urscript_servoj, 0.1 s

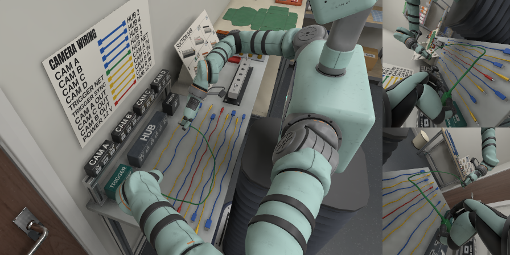R joints 66 38 -64 119 77 -70 17, 382 35 174, 30 1 -95, 1 100 1, 4, tips 16 28 91, 15 52 92, 5 38 53. L joints 30 96 -41 118 135 -50 -68, 382 310 175, 31 -1 -95, 0 100 -1, 4, tips 15 -27 90, 15 -50 91, 5 -38 52. Torso joints 328. Base. Camera 143 631 829, 24 -65 -72, -94 -35 0
servoj([1.1473, 0.6639, -1.1186, 2.0773, 1.3454, -1.2266, 0.2945]) # right
rq_move(243) # right
set_thumb([0.016, 0.028, 0.091]) # right
set_index([0.015, 0.052, 0.092]) # right
set_middle([0.005, 0.038, 0.053]) # right
servoj([0.5295, 1.6725, -0.7221, 2.0639, 2.3569, -0.8703, -1.1791]) # left
rq_move(241) # left
set_thumb([0.015, -0.027, 0.090]) # left
set_index([0.015, -0.050, 0.091]) # left
set_middle([0.005, -0.038, 0.052]) # left
set_torso([0.328])
set_base([0.000, 0.000, 0.0000])

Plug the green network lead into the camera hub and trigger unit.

servoj([1.1526, 0.6510, -1.1212, 2.0512, 1.3533, -1.2219, 0.2803]) # right
rq_move(254) # right
set_thumb([0.017, 0.036, 0.088]) # right
set_index([0.016, 0.045, 0.089]) # right
servoj([0.5342, 1.6551, -0.7254, 2.0369, 2.3662, -0.8888, -1.1864]) # left
rq_move(255) # left
set_thumb([0.015, -0.033, 0.088]) # left
set_index([0.016, -0.044, 0.089]) # left
